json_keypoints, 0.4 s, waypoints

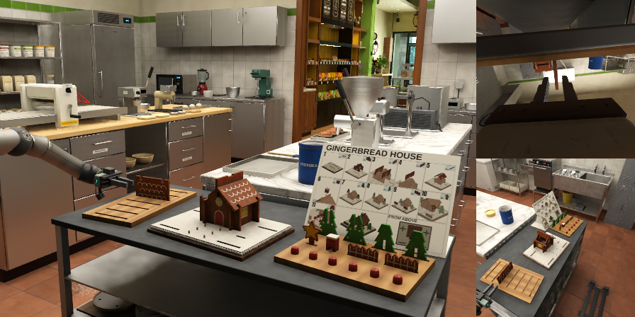R 726 -39 60, 9 -99 -9, 100 9 0, 26. Base. Camera -553 -1304 525, 84 50 -20, 51 -86 1
{"arm": {"points": [715.3, 79.7, 70.7, 702.9, -41.4, 60.2, 748.8, -37.4, 60.1]}, "base": [0.0, 0.0, 0.000]}

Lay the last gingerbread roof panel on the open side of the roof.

{"arm": {"points": [719.9, 34.3, 66.8, 707.6, -86.8, 56.3, 753.5, -82.7, 56.3]}, "base": [0.0, 0.1, 0.000]}
